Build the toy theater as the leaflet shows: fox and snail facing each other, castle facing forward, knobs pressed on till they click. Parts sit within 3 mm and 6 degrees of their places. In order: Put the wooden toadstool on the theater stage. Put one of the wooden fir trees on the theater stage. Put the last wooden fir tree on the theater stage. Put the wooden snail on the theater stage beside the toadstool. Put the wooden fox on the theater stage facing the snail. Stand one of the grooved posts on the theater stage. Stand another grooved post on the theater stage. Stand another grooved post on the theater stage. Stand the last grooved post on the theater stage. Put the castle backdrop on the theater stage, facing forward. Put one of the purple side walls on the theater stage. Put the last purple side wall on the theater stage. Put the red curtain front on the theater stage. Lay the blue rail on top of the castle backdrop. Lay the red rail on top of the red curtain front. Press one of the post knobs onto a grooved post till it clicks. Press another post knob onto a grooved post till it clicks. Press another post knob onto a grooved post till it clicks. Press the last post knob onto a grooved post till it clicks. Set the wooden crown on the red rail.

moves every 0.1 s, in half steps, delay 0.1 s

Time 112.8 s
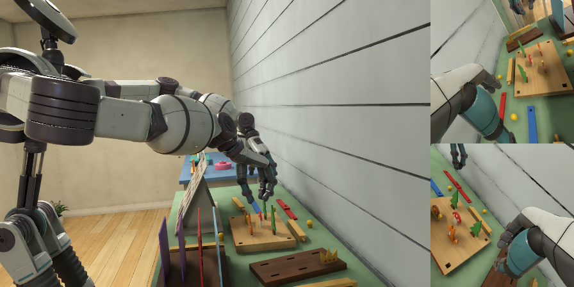C507 R527573507506600501588494546023t522536653i530579655m506579655e432498404 L544581621500600500453500589119t521514652i530370654m506370654e441478683

R572486480505494470500e502490500
R575484478503490468500e502490500
R575484476501486464500e502492500
R575480474501482462500e502490500
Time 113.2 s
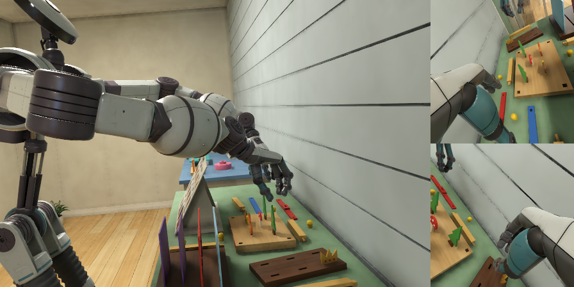C507 R541571503525597503584477550023t522536653i530579655m506579655e432496404 L544581621500600500453500589119t521514652i530370654m506370654e441478683

R569480472499478464500e502488500
R559484472497474466500e502488500
R549486471495468466500e502488500
R535496469491464470500
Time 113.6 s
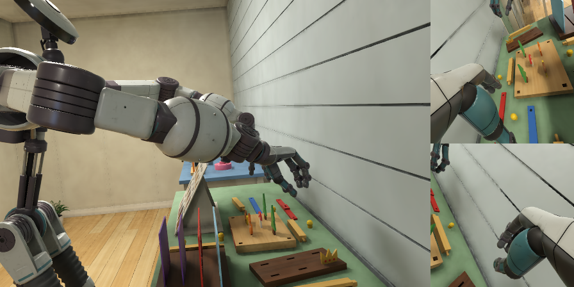C507 R557566498547588508567459561023t522536653i530579655m506579655e433493405 L544581621500600500453500589119t521514652i530370654m506370654e441478683

R523502465487460476500
R509512462484458480500e504484502
R499522456482458486500e504486502
R485536448478458495500e504486502
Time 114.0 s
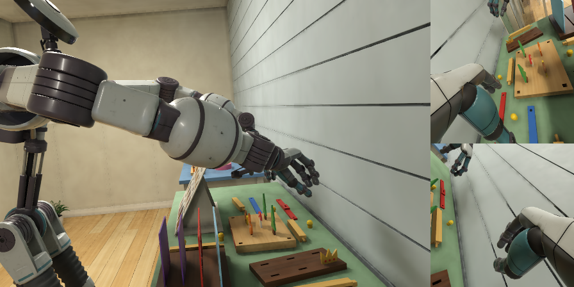C507 R562565492559579516540455580023t522536653i530579655m506579655e434489405 L544581621500600500453500589119t521514652i530370654m506370654e441478683

R476540441476458501500e506482502
R470542433472460505500e506480502
R464544427472462511500
R462544421472466515500e506480504
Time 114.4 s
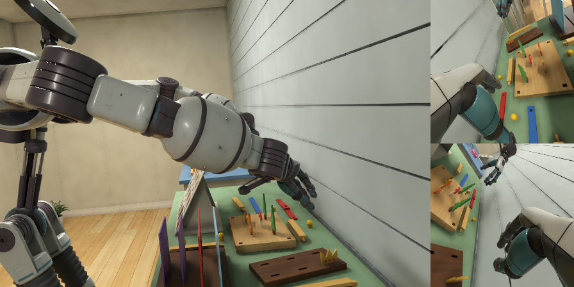C507 R558573480556581519513469594023t522536653i530579655m506579655e434487405 L544581621500600500453500589119t521514652i530370654m506370654e441478683

R462538419472472517500
R462538421472476517500e504486504
R466526427476480517500
R468524435480484516500
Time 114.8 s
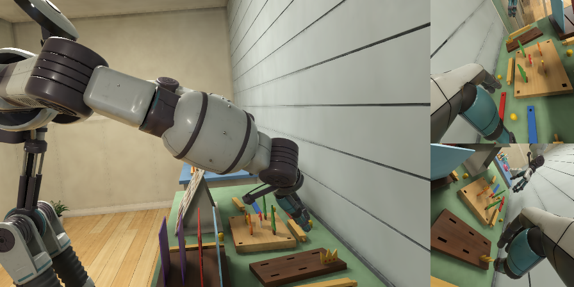C507 R549582464544589514494487599023t522536653i530579655m506579655e435484405 L544581621500600500453500589119t521514652i530370654m506370654e441478684

R475518447482488514500
R483512460486492510500
R489504476492496506500
R494504490496498504500
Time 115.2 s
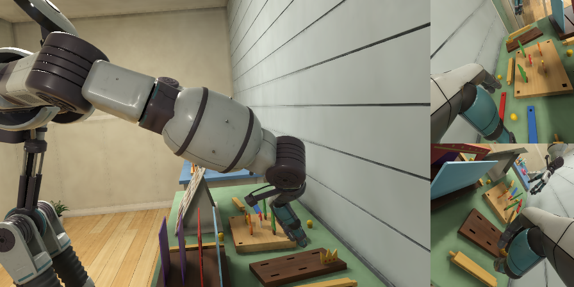C507 R543586452535593507485498599023t522536653i530579655m506579655e436482405 L544581621500600500453500589119t521514652i530370654m506370654e441478683

hold
hold
hold
hold
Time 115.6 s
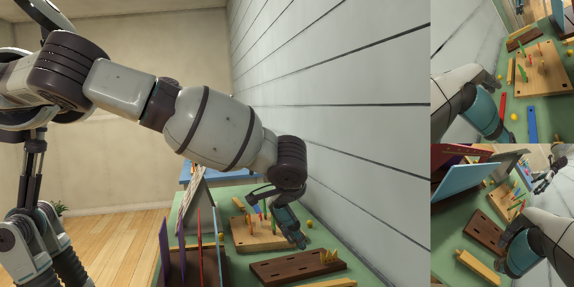C507 R542587451534594506484500599023t522536653i530579655m506579655e436481406 L544581621500600500453500589119t521514652i530370654m506370654e441478683

hold
R502514500t500498500i500502500m500502500
R502530500t500495500i500506500m500506500
R500548502t500491500i500509500m500509500
R502556502t500491500i500509500m500509500
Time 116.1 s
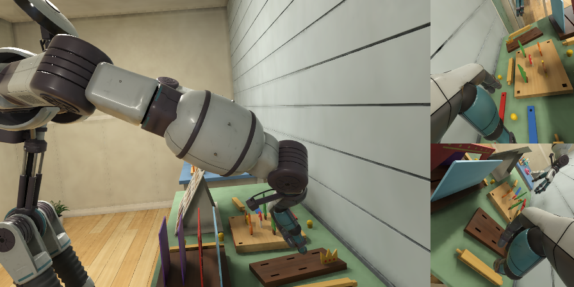C507 R542590451533594506485500599030t522533653i530583655m506583655e437483407 L544581621500600500453500589119t521514652i530370654m506370654e441478683

R502564502
R500568502
R498568500
R498562500
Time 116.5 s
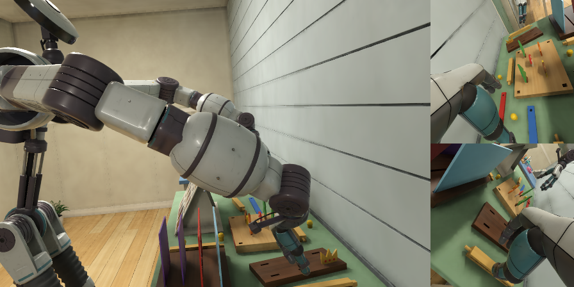C507 R543603451533594506484499599044t522526653i530590655m506590655e439491410 L544581621500600500453500589119t521514652i530370654m506370654e441478683

R500554500
R502544500
R500538500498502498500
R498534502
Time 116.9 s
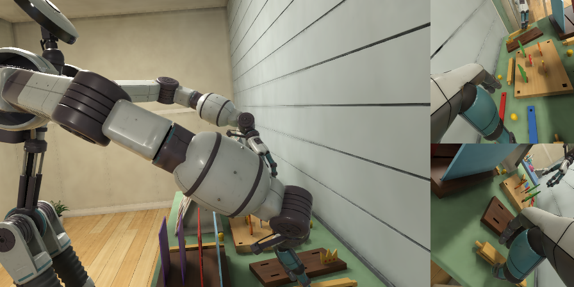C507 R543614451533594506485499599045t522526653i530591655m506590655e441498413 L544581621500600500453500589119t521514652i530370654m506370654e441478683

R498524500500500498500
R500516500
R502508498
hold
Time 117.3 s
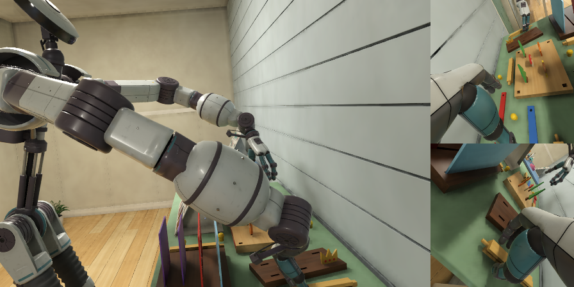C507 R543618451534594505485500599045t522526653i530591655m506590655e442502414 L544581621500600500453500589119t521514652i530370654m506370654e441478683

hold
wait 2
R500502500t500504500i500495500m500496500
R500504500t500505500i500493500m500495500
Rt500505500i500493500m500495500
